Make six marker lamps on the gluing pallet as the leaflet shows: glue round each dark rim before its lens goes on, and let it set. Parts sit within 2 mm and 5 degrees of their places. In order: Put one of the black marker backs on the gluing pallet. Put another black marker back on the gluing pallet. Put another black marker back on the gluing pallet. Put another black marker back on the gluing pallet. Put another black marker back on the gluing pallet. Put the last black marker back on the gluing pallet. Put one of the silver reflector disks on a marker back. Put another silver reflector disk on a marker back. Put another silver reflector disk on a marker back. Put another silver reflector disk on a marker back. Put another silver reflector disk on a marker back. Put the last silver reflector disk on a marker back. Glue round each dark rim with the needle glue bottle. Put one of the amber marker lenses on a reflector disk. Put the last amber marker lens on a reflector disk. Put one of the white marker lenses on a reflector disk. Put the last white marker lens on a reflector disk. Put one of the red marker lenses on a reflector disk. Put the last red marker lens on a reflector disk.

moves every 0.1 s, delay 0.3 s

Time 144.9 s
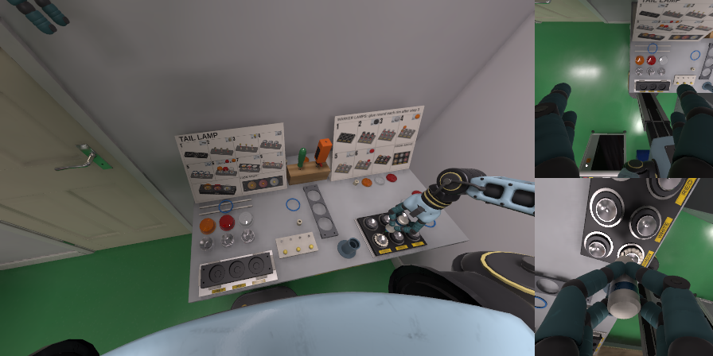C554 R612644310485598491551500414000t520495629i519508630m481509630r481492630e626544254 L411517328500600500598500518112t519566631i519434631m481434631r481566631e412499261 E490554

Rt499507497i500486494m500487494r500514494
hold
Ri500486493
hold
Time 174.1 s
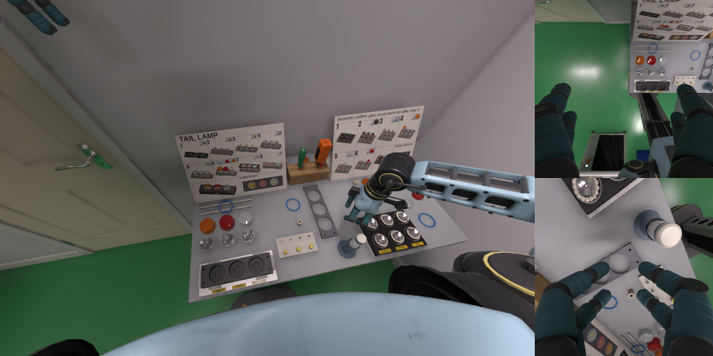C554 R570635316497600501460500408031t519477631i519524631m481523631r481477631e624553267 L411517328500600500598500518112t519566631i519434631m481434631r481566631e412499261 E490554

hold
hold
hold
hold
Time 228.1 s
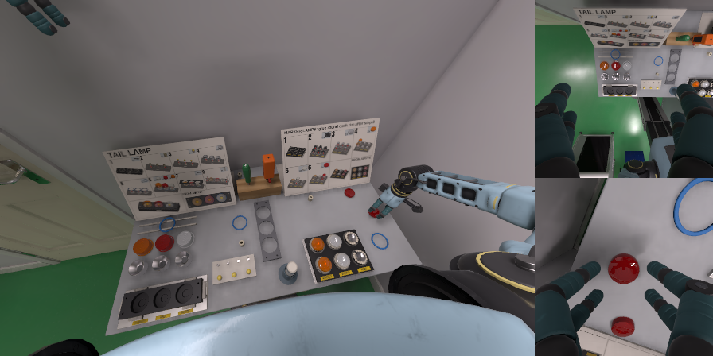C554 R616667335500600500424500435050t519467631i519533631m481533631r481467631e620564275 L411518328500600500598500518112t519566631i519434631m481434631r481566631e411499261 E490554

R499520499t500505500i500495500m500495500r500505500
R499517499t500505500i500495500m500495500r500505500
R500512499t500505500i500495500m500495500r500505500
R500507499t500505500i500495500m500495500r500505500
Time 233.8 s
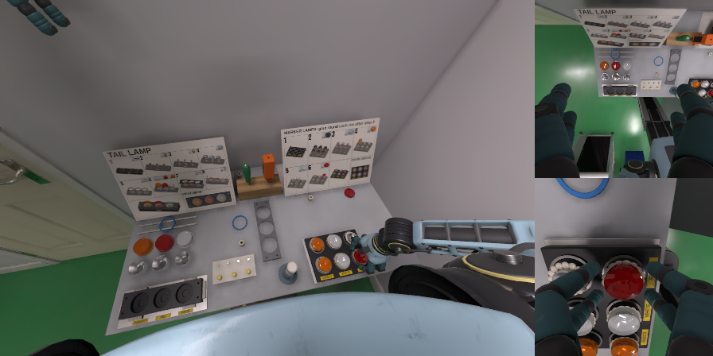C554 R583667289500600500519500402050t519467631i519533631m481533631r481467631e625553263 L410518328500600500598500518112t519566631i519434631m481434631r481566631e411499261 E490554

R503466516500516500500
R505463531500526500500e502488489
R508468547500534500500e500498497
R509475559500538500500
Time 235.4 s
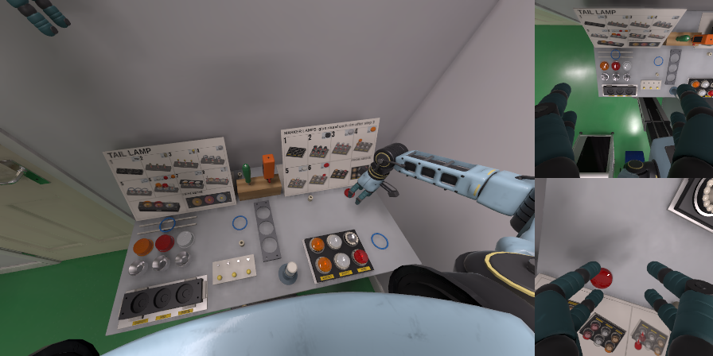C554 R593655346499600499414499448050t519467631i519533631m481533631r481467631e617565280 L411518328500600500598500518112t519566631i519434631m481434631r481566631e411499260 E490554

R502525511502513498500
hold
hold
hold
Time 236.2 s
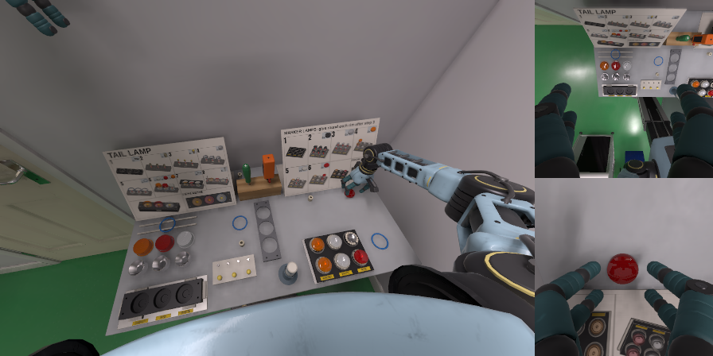C554 R595668359500600500402500481050t519467631i519533631m481533631r481467631e605577292 L411518328500600500598500518112t519566631i519434631m481434631r481566631e411499260 E490554

hold
R500506499t499505500i500495500m500495500r500505500
R500513499
R500519499t500505500m500495500r500505500
R500520499t500505500i500495500m500495500r500505500
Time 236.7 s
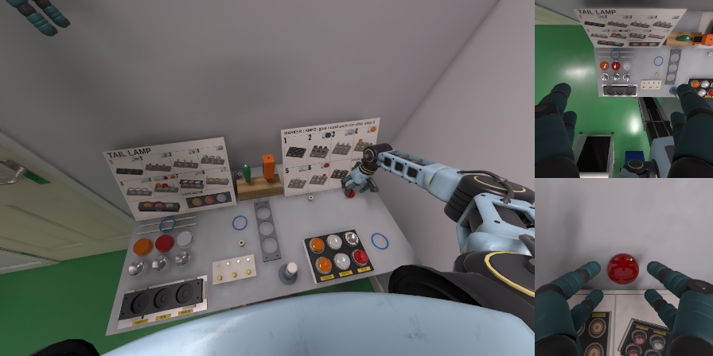C554 R595668359500600500402500481050t519467631i519533631m481533631r481467631e604577292 L411518328500600500598500518112t519566631i519434631m481434631r481566631e411499260 E490554

R499516499t500505500i500495500m500495500r500505500
R500512499t500505500i500495500m500495500r500505500
Rt500505500i500495500m500495500r500505500
R500503499t500505500i500495500m500495500r500505500
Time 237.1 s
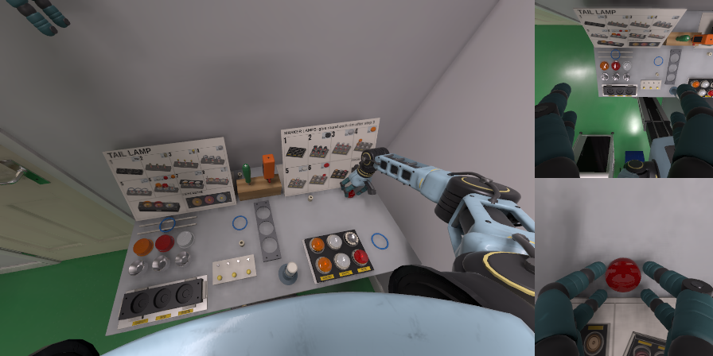C554 R595673359500600500402500481038t519474631i519528631m481527631r481473631e602579293 L411518328500600500598500518112t519566631i519434631m481434631r481566631e411499260 E490554

Rt500502500i500495500m500498500r500505500
Rt500499500i500501500m500500499r500502500
Rt500503499i500496499m500495499r500504499
hold
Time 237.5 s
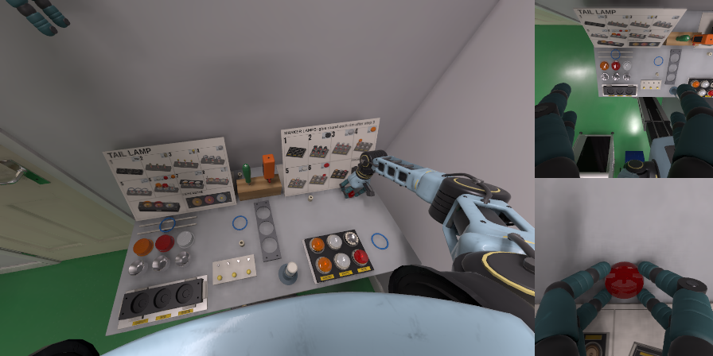C554 R596676360500600500402500481029t519478631i519523631m481523631r481477631e600581294 L411518328500600500598500518112t519566631i519434631m481434631r481566631e411499260 E490554

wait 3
R499498498
R499488497
R498476493
R495463481
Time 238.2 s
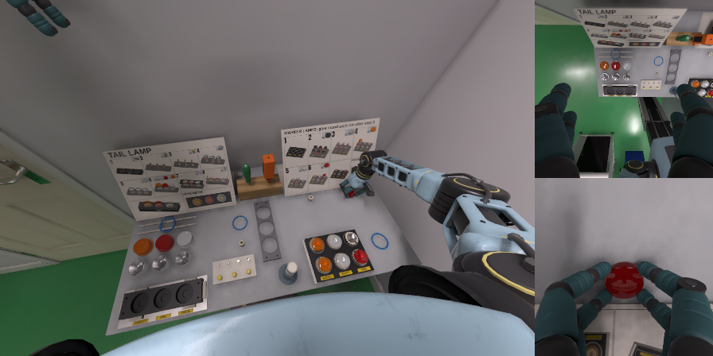C554 R596676360500600500402500481028t519479631i519523631m481523631r481478631e600581294 L411518328500600500598500518112t519566631i519434631m481434631r481566631e411499260 E490554

R490458466
R486461450
R483469439
R481479432
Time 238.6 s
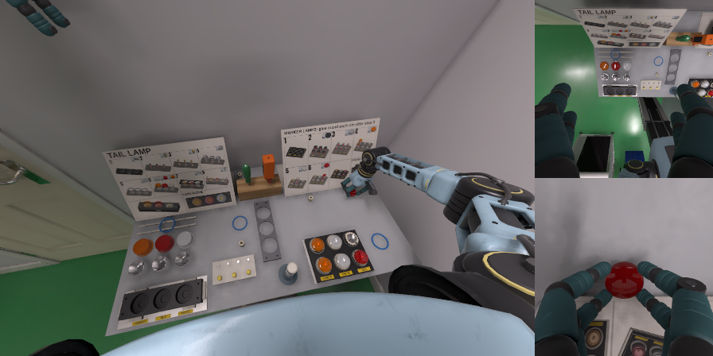C554 R595669357500600500402500481028t519479631i519522631m481523631r481478631e604578291 L411518328500600500598500518112t519566631i519434631m481434631r481566631e411499260 E490554

R479486429
R479491428
R478495428
R479498428
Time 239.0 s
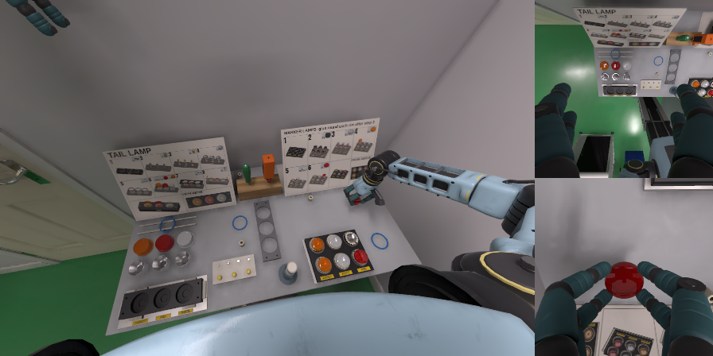C554 R590660340501600501402501481028t519479631i519522631m481523631r481478631e616568280 L411518328500600500598500518112t519566631i519434631m481434631r481566631e411499260 E490554

R480502431
R483507443
R487511457
R492510474
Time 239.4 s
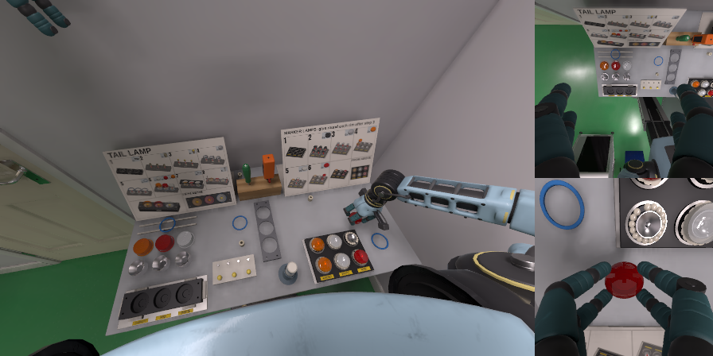C554 R584658319501600501402501481028t519479631i519522631m481523631r481478631e622560270 L411518328500600500598500518112t519566631i519434631m481434631r481566631e411499261 E490554

hold
hold
hold
hold
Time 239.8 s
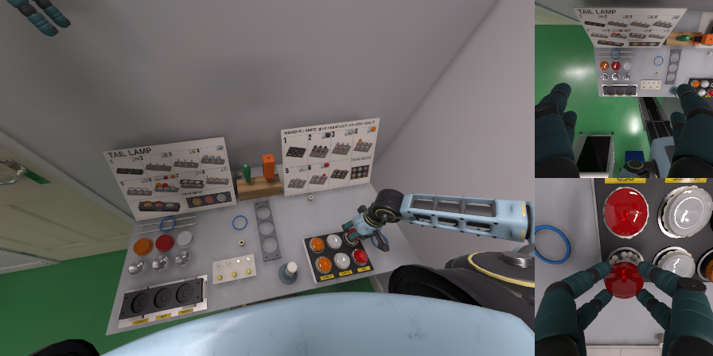C554 R580661306500600500402500481028t519479631i519522631m481523631r481478631e624557267 L410518328500600500598500518112t519566631i519434631m481434631r481566631e411499261 E490554

R500504499
R500509499
R500512499
R500511499
R500510499
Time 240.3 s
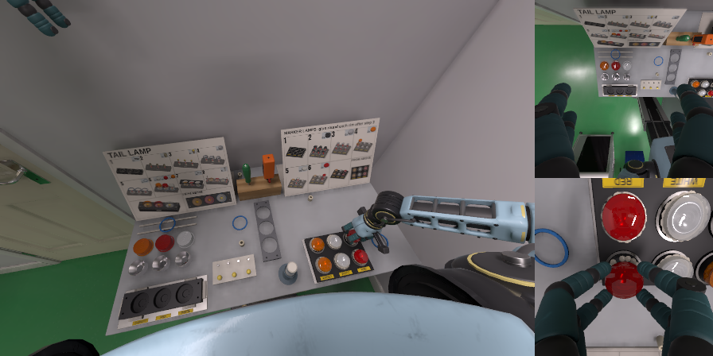C554 R580662305500600500402500481028t519479631i519522631m481523631r481478631e624557267 L411518328500600500598500518112t519566631i519434631m481434631r481566631e411499261 E490554

R499508499
hold
hold
hold
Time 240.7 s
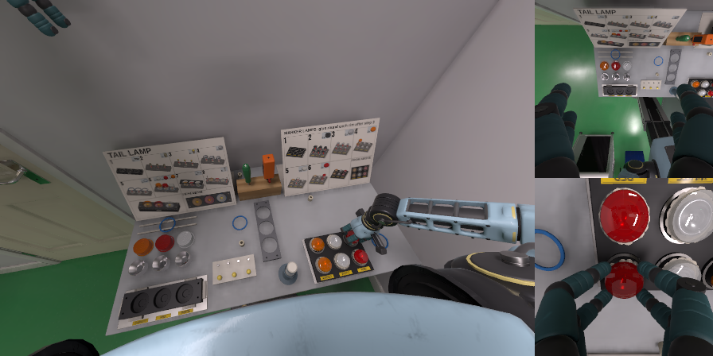C554 R580666305500600500402500481028t519479631i519522631m481523631r481478631e623559268 L410518328500600500598500518112t519566631i519434631m481434631r481566631e411499261 E490554

R500501499
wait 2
Rt500502499i500497499m500497499r500503499
Rt500501500i500499500m500499500r500501500
Rt500499500i500501500m500501500r500499500
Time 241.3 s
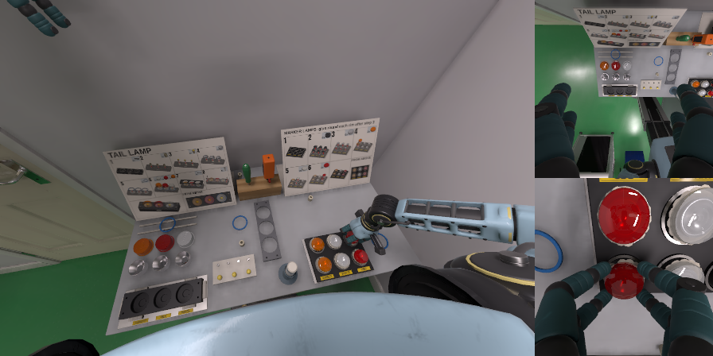C554 R580667305500600500402500481027t519479631i519522631m481523631r481478631e623560268 L410518328500600500598500518112t519566631i519434631m481434631r481566631e411499261 E490554

Rt500497500i500503500m500503500r500497500
Rt500495500i500505500m500505500r500494500
Rt500488500i500512500m500512500r500488500
Rt500490500i500509500m500509500r500491500
Rt500494500i500506500m500506500
Rr500498500
hold
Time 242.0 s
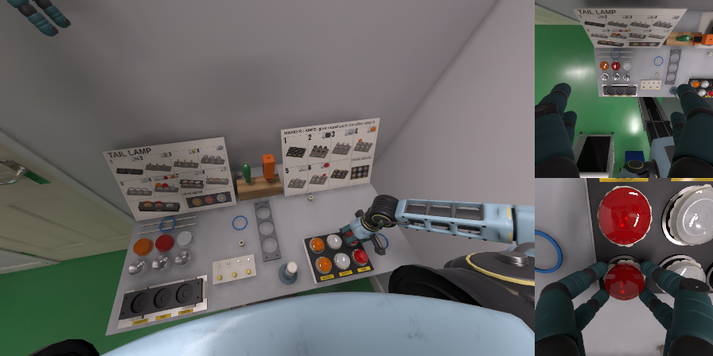C554 R580667305500600500402500481038t519473631i519527631m481527631r481473631e623560268 L410518328500600500598500518112t519566631i519434631m481434631r481566631e411499261 E490554

R499497499
R499488499
R501475499
R509461499
R519453499
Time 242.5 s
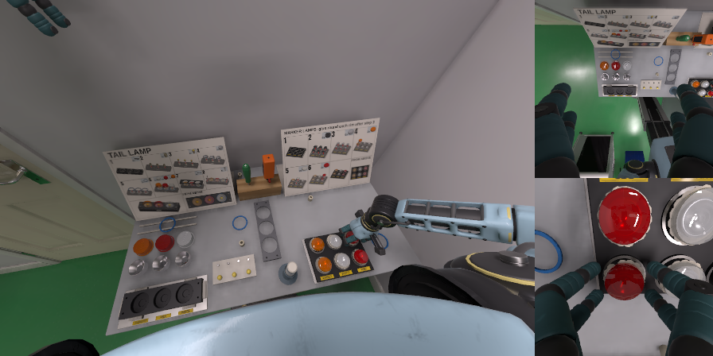C554 R580667305500600500402500481050t519467631i519533631m481533631r481467631e623560268 L411518328500600500598500518112t519566631i519434631m481434631r481566631e411499261 E490554

R535455500e507463469
R548464501
R557476502
R560486503
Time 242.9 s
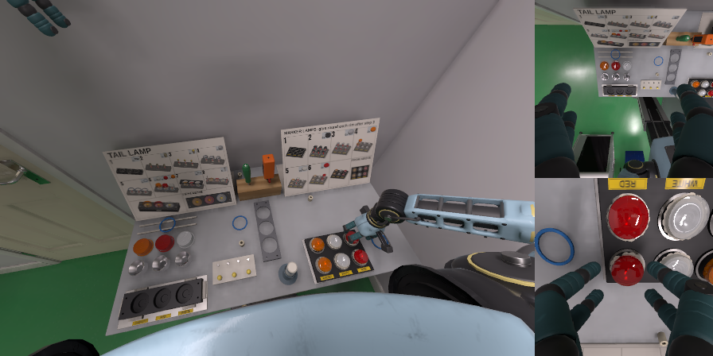C554 R582658305500600500402500481050t519467631i519533631m481533631r481467631e624553264 L411518328500600500598500518112t519566631i519434631m481434631r481566631e411499261 E490554

R554495503
R543500502
R527502500
hold
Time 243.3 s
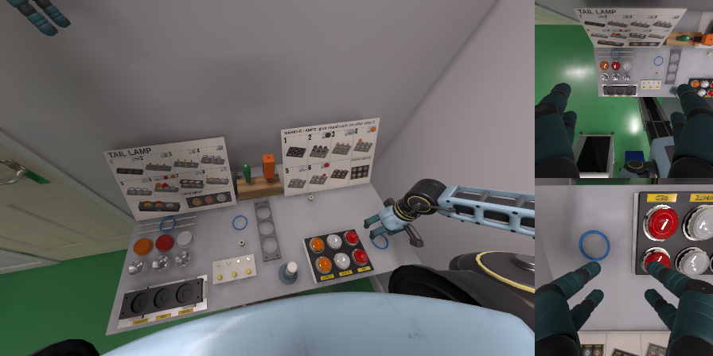C554 R598648306500600500402500481050t519467631i519533631m481533631r481467631e626543255 L410518328500600500598500518112t519566631i519434631m481434631r481566631e411499261 E490554

R505500499
hold
hold
hold
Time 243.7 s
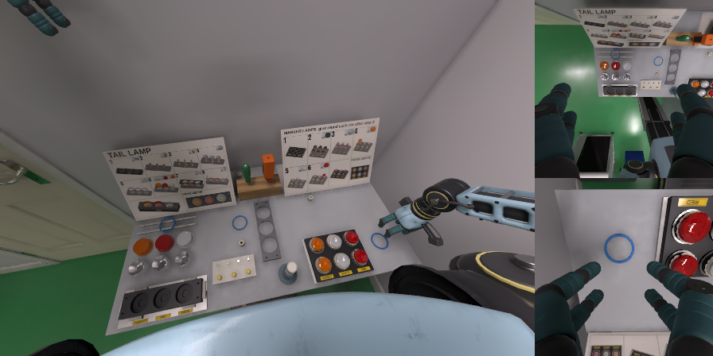C554 R608649307500600500402500481050t519467631i519533631m481533631r481467631e625541253 L410518329500600500598500518112t519566631i519434631m481434631r481566631e411499261 E490554

Rt500494500i500506500m500506500r500494500
Rt500482500i500518500m500518500r500482500
Rt500476500i500524500m500524500r500476500
hold
hold
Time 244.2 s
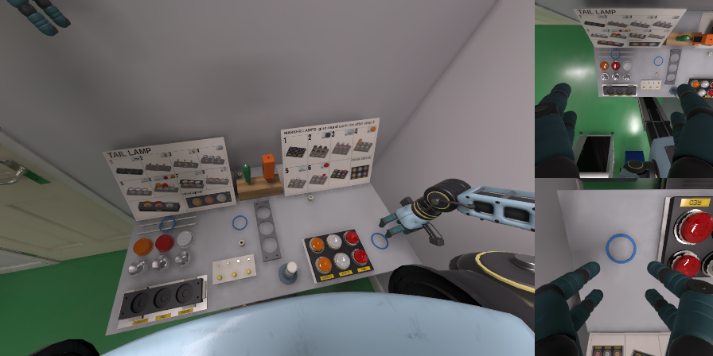C554 R609649307500600500402500481054t519465631i519535631m481535631r481465631e625541253 L410518328500600500598500518112t519566631i519434631m481434631r481566631e411499261 E490554

hold
hold
hold
hold
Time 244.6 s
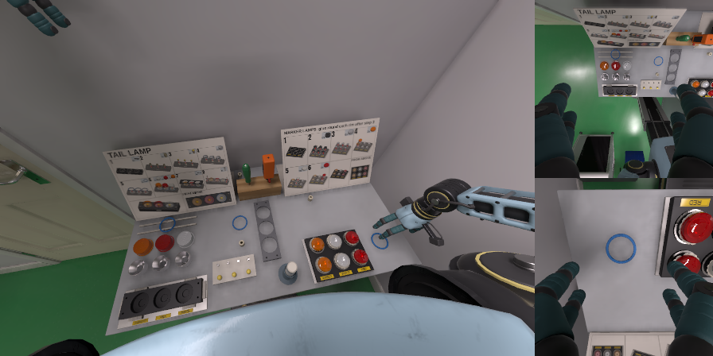C554 R609649307500600500402500481097t519443631i519556631m481557631r481444631e625541253 L410518328500600500598500518112t519566631i519434631m481434631r481566631e411499261 E490554

hold
hold
hold
hold
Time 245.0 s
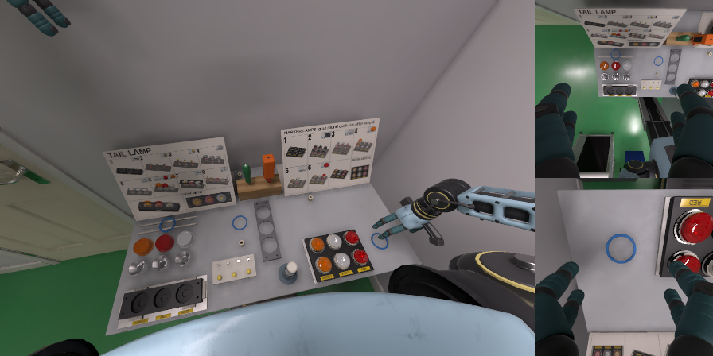C554 R609649307500600500402500481098t519443631i519557631m481557631r481443631e625541253 L410518328500600500598500518112t519566631i519434631m481434631r481566631e411499261 E490554

hold
hold
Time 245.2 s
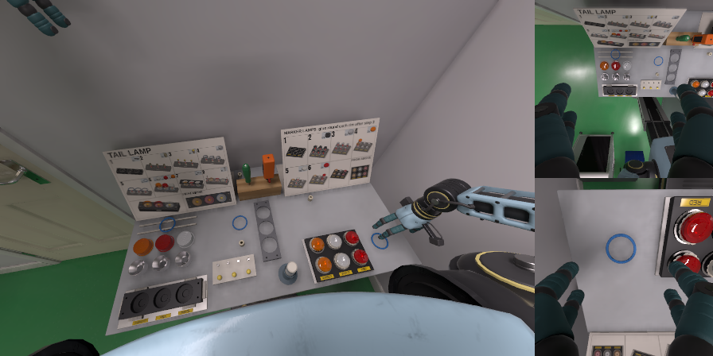C554 R609649307500600500402500481098t519443631i519557631m481557631r481443631e625541253 L410518328500600500598500518112t519566631i519434631m481434631r481566631e411499261 E490554

hold
hold
hold
hold
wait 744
done
